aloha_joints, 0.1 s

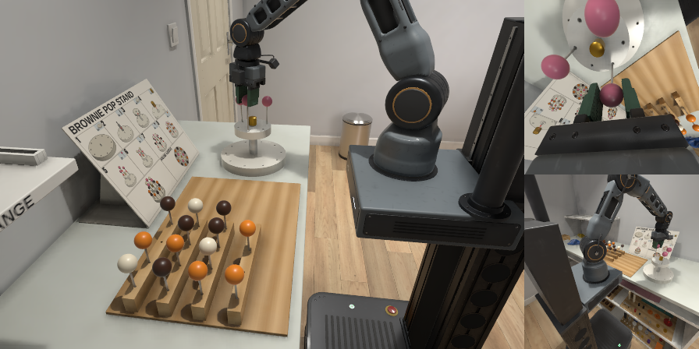R joints 25 24 101 1 54 96, 478 -194 229, 3 0 -100, -85 53 -3, 32. Torso joints 593. Base. Camera 295 760 539, 13 -85 -50, -99 -14 -1
[0.441, 0.413, 1.764, 0.021, 0.935, 1.673, 0.35, 0.593, 0.000, 0.000, 0.000]

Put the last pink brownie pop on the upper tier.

[0.441, 0.421, 1.769, 0.021, 0.923, 1.672, 0.31, 0.593, 0.000, 0.000, 0.000]
